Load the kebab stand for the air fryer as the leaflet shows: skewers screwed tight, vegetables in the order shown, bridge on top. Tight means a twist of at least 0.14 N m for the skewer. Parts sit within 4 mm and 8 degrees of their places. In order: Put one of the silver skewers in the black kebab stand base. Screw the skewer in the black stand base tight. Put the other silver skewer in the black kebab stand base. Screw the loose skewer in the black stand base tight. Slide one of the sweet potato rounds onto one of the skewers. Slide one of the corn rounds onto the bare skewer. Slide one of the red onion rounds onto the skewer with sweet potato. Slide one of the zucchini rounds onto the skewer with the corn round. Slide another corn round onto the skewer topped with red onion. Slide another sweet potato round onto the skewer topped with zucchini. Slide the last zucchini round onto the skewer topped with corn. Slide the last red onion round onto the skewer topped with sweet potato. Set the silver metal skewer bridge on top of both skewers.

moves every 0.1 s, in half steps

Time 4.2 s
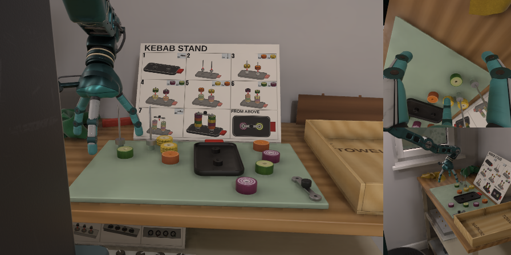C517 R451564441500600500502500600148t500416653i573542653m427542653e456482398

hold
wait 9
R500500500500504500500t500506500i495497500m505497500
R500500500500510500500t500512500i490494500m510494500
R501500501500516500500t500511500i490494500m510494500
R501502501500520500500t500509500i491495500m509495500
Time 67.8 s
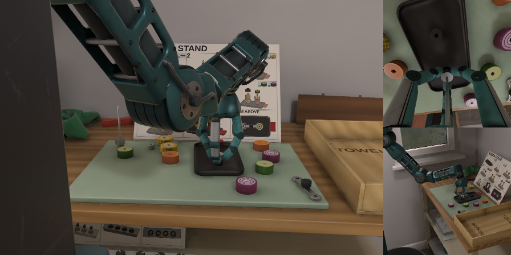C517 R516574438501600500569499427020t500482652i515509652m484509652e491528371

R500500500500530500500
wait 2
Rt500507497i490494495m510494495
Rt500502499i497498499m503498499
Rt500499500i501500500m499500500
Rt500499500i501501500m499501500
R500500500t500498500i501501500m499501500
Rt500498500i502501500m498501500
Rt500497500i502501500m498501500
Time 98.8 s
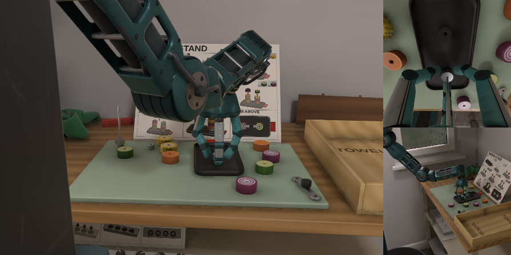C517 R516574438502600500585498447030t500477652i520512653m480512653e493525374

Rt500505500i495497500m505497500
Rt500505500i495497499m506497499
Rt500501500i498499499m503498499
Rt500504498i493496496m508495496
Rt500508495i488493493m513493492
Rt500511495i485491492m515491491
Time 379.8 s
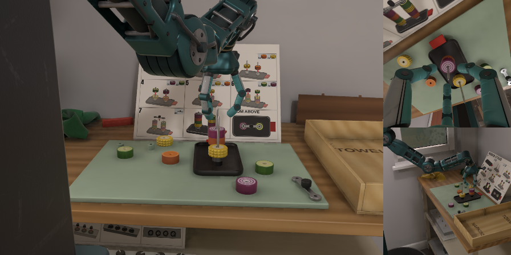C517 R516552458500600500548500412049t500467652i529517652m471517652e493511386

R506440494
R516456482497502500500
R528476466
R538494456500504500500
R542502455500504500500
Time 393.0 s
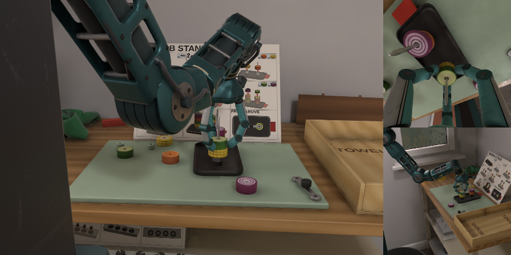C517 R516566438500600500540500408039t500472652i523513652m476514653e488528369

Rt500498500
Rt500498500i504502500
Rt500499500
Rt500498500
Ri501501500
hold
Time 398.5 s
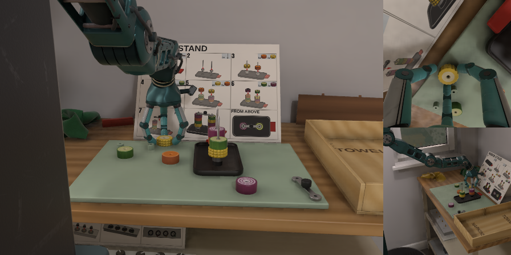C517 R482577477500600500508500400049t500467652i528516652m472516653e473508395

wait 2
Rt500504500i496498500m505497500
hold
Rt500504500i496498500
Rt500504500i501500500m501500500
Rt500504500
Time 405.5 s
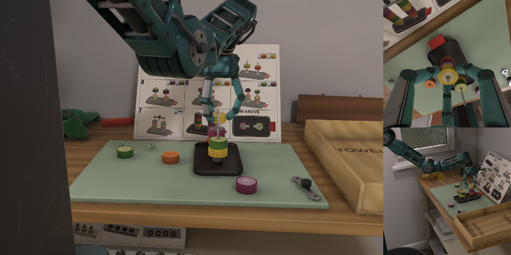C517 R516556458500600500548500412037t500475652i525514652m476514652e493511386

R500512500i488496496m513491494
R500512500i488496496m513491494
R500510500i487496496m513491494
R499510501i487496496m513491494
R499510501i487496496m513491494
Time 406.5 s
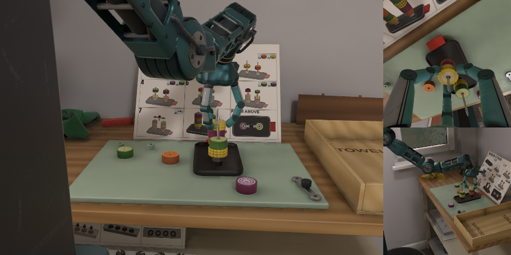C517 R516561458500600500548500412037t500475652i525515652m476514652e493512385

Ri487496495m513491494
Ri487496496m513491494
Ri488497496m513491494
Ri488497496m513491494
Ri488497496m513491494
Rt500504499i491497497m510493496
Rt500501500i497499499m503498499
Rt500499500i501500500m499500500
R500502500t500499500m499501500
Rt500498500i501501500m499501500
Rt500498500i502501500m498501500
Rt500497500i503502500m497502500
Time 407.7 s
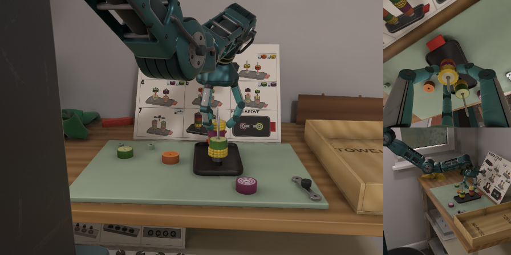C517 R516561458500600500548500412043t500472652i527516652m474515653e493512385

Rt500496500
Rt500496500i501500500
hold
hold
Rt500499500
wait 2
R500492500
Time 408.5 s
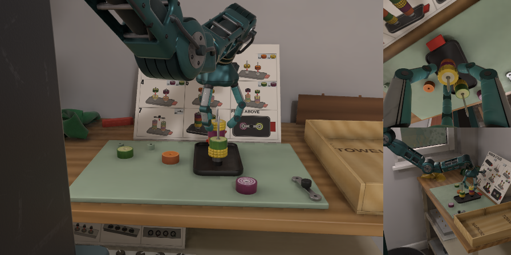C517 R516561458500600500548500412050t500467652i529517652m472516653e493512385

R499482499
R499468499
R497458500
R499446501
R496440499
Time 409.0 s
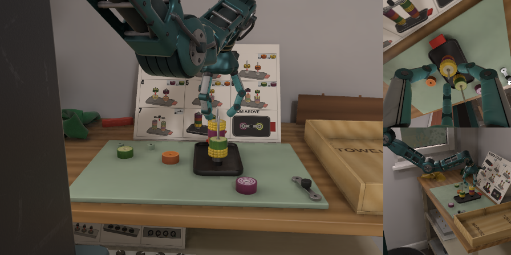C517 R515552458500600500548500412050t500467652i529517652m472516653e493511386

R482448490
R463466483
R448486476499498501500
R441498472
R439510470
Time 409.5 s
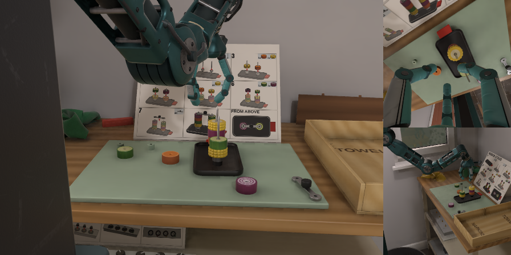C517 R506545454500600500548500413050t500467652i529517652m472516653e489515384

R445516473500498500500
R452532477
R459546484
R463556486497498500500
R466558489
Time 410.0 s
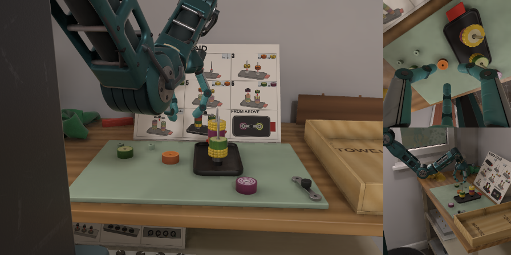C517 R495552449500600500549500413050t500467652i529517652m472516653e481524377

R469560489500498500500
R475560489
R483554492500498500500
R492546497
R499534501
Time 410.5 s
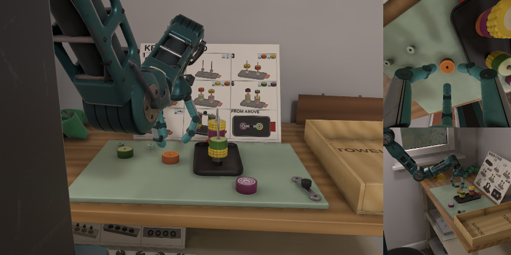C517 R488568446500600499551499414050t500467652i529517652m472516653e476529371

R500526500
R501514499
hold
hold
hold
R500502500
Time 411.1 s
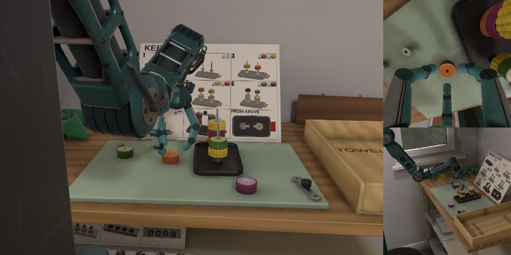C517 R488571446500600500551500414050t500467652i529517652m472516653e476530370

R500508500
R501512499
R501512499
R503510500
R501512501
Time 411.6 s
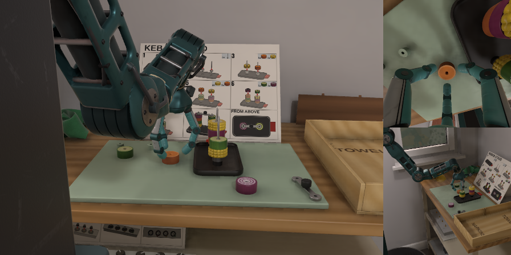C517 R489574446500600499551499414050t500467652i529517652m472516653e476530370

R500512500
R500512500
R500512500
R500512500
R499508499
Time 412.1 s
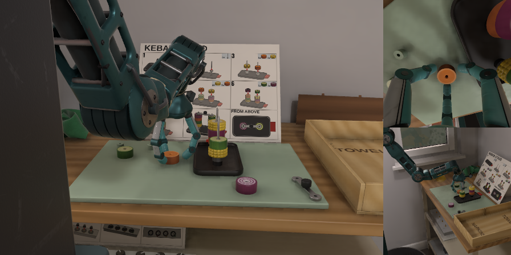C517 R489577446500600499551499414050t500467652i529517652m472516653e476531369

hold
R500500500
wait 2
Rt500504500i496498500m505497500
R500500500
Rt500504500i496498500
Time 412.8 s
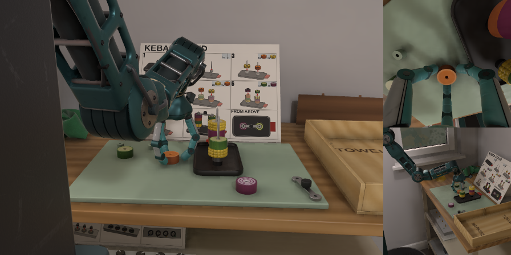C517 R489577446500600500551500414042t500470652i526515652m475514653e476531369

Rt500504500i496498500m505497500
Rt500504501i496498501m505497500
Rt500504500i496498500
Rt500502499i497498499m504498498
Rt500507497i491495496m510494495
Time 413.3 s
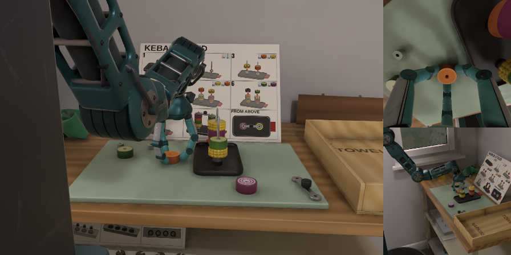C517 R489577446500600500551500414036t500473653i524514653m478513653e476531369

Rt500511495i486492493m515491492
Rt500509497i489493495m512493495
Rt500508497
Rm511494495
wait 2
R500492500
R500484500
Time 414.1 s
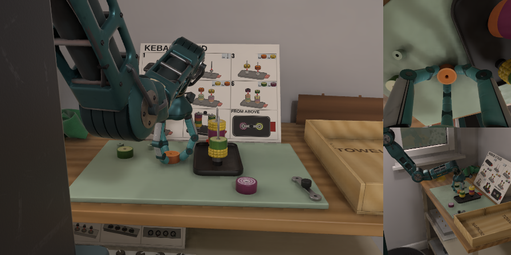C517 R489577446500600499551499414035t500474652i523513652m479512652e476531369

R500472500
R500464500
R504452499
R508446497500502500500
R514444494500504500500
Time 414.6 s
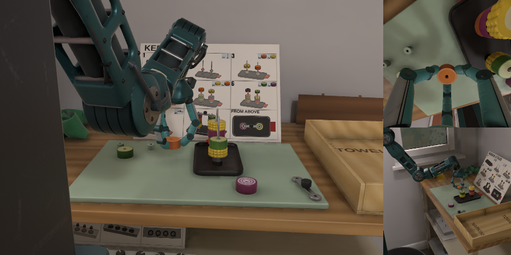C517 R490567445500600500550500414035t500474652i523513652m479512652e477530371

R517446494499504501500
R520446494500504500500
R520444494500506500500
R518444493
R520442494500504500500
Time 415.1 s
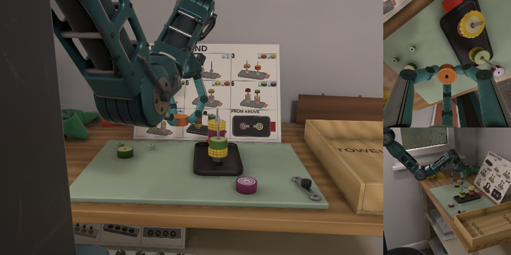C517 R494553444500600500547500412035t500474652i523513652m479512652e480527374

R524446493499504501500
R531452492499506501500
R541470487
R552484484500504500500
R557494483
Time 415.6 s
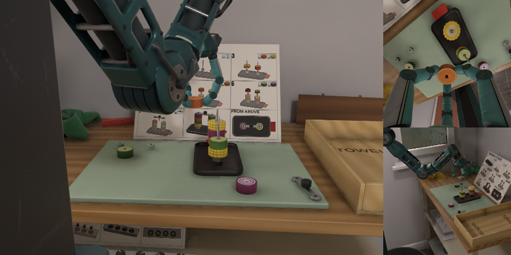C517 R503543441499600500543500410035t500474652i523513652m479512652e486523377

R558496484499502499500
R551500486499502499500
R541504487i490493495m510493496
R525510492500502500500i490493495m510493496
R514514494i490493495m510493496
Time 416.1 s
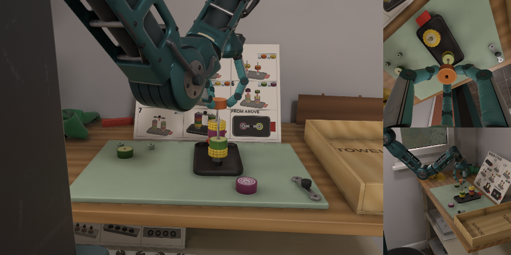C517 R515543438500600499542500409035t500474652i523513652m479512652e492521375

R504510499i490493496m510493496
Ri490493496m510493496
Ri490493496m510493496
R500500500i490492495m510493495
Ri490492495m510493495
R500502500i490492495m510493495
R500506500t500509497i490492496m510493496
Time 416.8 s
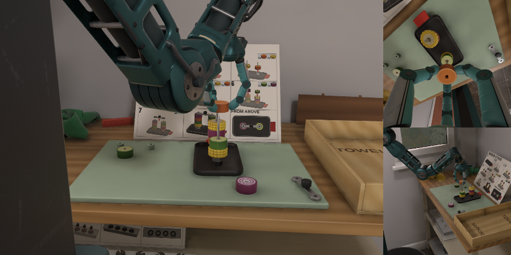C517 R516545438500600499542500409035t500474652i523513652m479512652e492522375

R500508500i490492496m510493496
R500508500i490492496m510493496
R499506501i490492495m510493495
R497506500i490492495m510493495
R497508500i490492495m510493495
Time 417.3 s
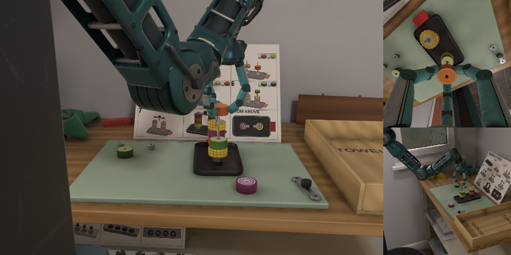C517 R516547438500600499541500409035t500474652i523513652m479512652e492522374

R500508500i490492496m510493496
R500508500i490492496m510493496
R500508500i490492496m510493496
R500508500i490492495m510493495
R500508500i490492495m510493495
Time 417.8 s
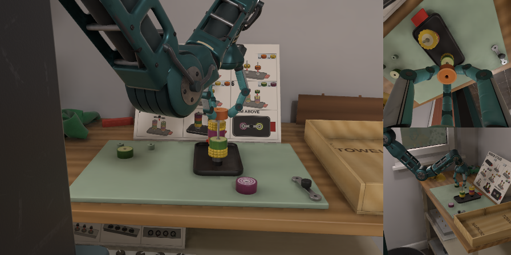C517 R515549438500600499541500409035t500474652i523513652m479512653e491523373

R500510500i490492495m510493495
R500512500i490492496m510493496
R500514500i490492496m510493496
R500512500i490492496m510493496
R500510500i490492495m510493495
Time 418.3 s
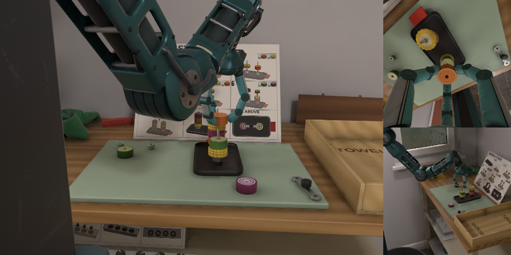C517 R515552438500600499541499409035t500474652i523513652m479512652e491524372

R500510500i490492495m510493495
R500512500i490492495m510493495
R500512500i490492496m509493496
R500512500i491492496m509493496
R500512500i491492496m509493496
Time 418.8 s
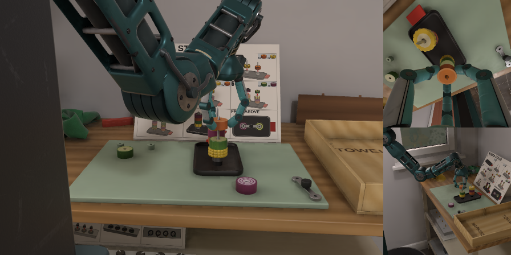C517 R516555437500600499542499409035t500474652i523513652m479512652e490525372

R500512500i490492495m509493496
R500512500i490491495m509493496
R500512500i490491495m509493496
R500512500i491492495m509493495
R500510500i491492495m509493495
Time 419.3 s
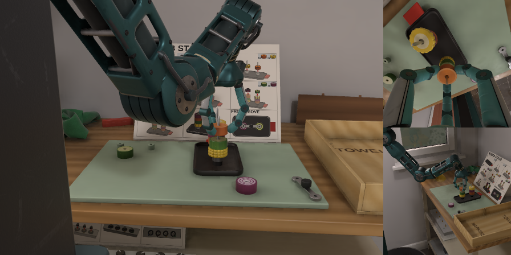C517 R516558437500600499541499409035t500474652i523513652m479512652e490526371

R500510500i491491496m509493496
R500510500i491491495m509493496
R500510500i491491495m509493496
R500508500t500509496i491491495m509493496
R500506500i491491496m509493496
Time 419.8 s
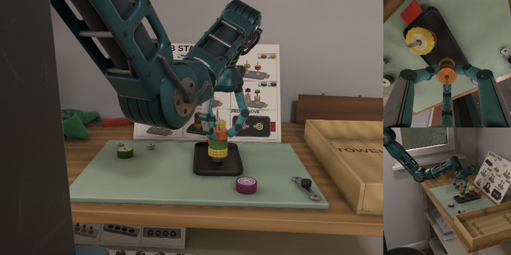C517 R516560437500600499542500409035t500474652i523513652m479512652e489526370

R500506500i491491496m509493496
Ri491491496m509493496
Ri491491496m509493496
R500504500i491491496m509493496
Ri491491496m509493496
Ri490491495m510492496
Rt500510496i488490494m512491495
R500504500500500500500t500512495i487489493m513490494
Rt500509496i489491495m511492495
Rt500503499i496497499m504497499
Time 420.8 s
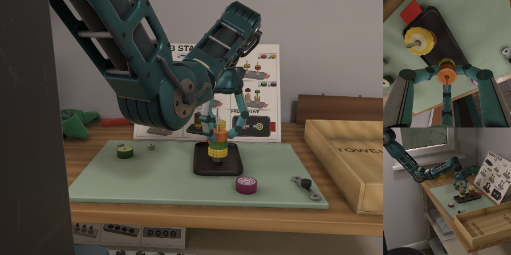C517 R516561437500600500541500409035t500473651i523513652m479512652e489527370

Rt500499500i501500500m499500500
Rt500499500i501501500m499501500
Rt500498500i502501500m498501500
Rt500498500i502501500m498501500
Rt500497500i503502500m497502500
Rt500498500i502501500
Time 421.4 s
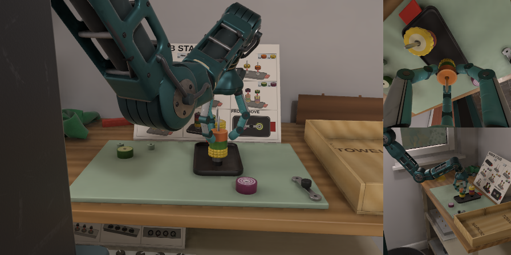C517 R516562437500600500541500409043t500470652i527515652m475514652e489527370

Rt500498500m496502500
Rt500499501i501501501
Rt500499501
hold
Rt500499500
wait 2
R500492500
R500482500
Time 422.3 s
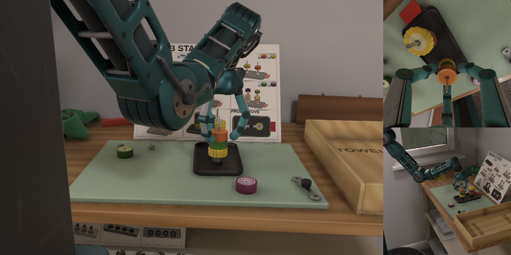C517 R516561437500600500541500409048t500467652i528516653m472516653e489527370

R500468500
R500460500
R500448500
R497442500
R484444504500498500500
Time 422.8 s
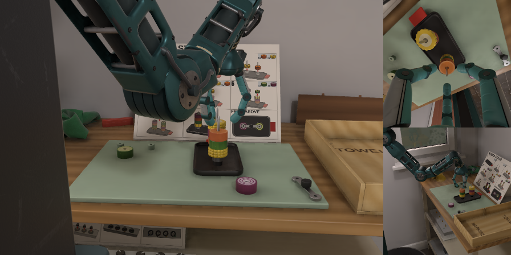C517 R515550437500600500541500409048t500467652i528516653m472516652e491524373

R470456510500494500500
R456478513500490500500
R448496516500488500500
R439504518499488501500
R438506520499488501500
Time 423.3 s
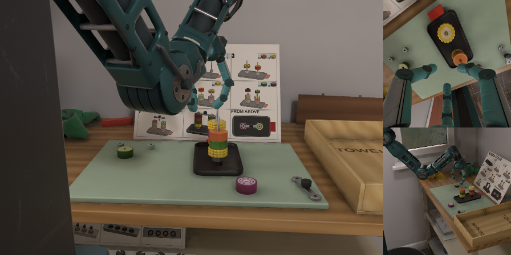C517 R504545441500600500549500413048t500467652i528516653m472516652e487523376

R439510518500490500500
R441518520500492500500
R441522520500492500500
R442526518500492500500
R443526517501494501500
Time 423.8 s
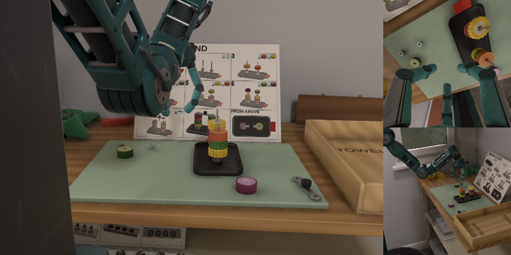C517 R489549446500600499556499417048t500467652i528516653m472516652e479524378

R443526517501494501500
R443526517500494500500
R443526517500492500500
R443526517500492500500
R445526516500494500500
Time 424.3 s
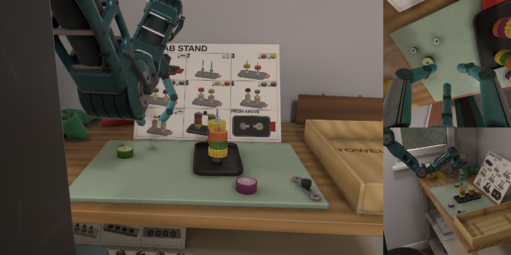C517 R474556450500600499561499420048t500467652i528516653m472516652e472526378

R446526514501494501500
R448526513501494501500
R452532514500494500500
R458538511500494500500
R472540508
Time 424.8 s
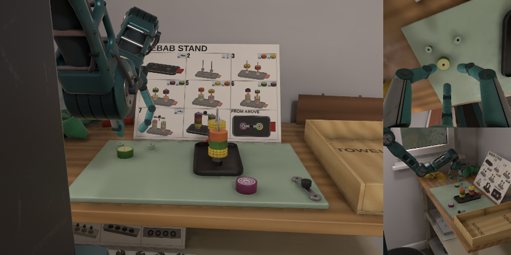C517 R462564454500600499565499424048t500467652i528516653m472516652e466526378

R487540504
R497532500
R501524499
R501514499
hold
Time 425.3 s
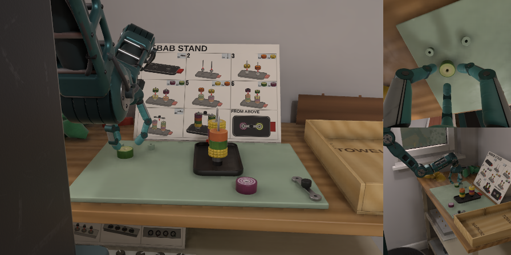C517 R460571454500600499565500424048t500467652i528516653m472516652e466527377

hold
hold
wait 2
R500504500
R500508500
R501512501
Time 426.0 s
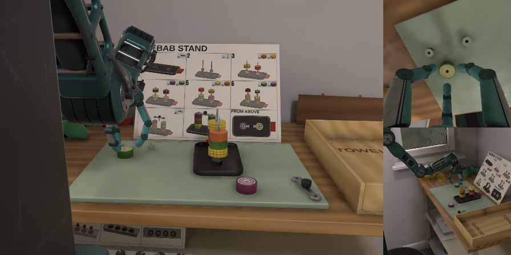C517 R460573454500600499565500424048t500467652i528516653m472516652e466527377

R501510501
R501510501
R500512500
R499512499
R499510499
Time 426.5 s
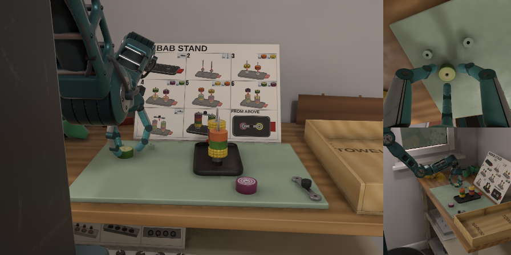C517 R460575454500600499565500424048t500467652i528516653m472516652e466528376

R500510500
R500510500
hold
R500502500
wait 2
Rt500503500i497498500m502499500
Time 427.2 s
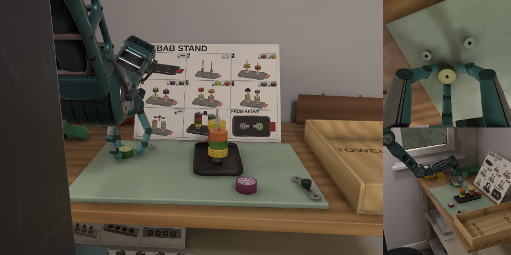C517 R460577454500600499565500424048t500467652i528516653m472516652e466528376

Rt500505500i495497500m504497500
Rt500505500i495497500
Rt500505500i495497500m504497500
Rt500505500i495497500m504497500
Rt500505500i497499500m505497500
Rt500503499i495497498m505497498
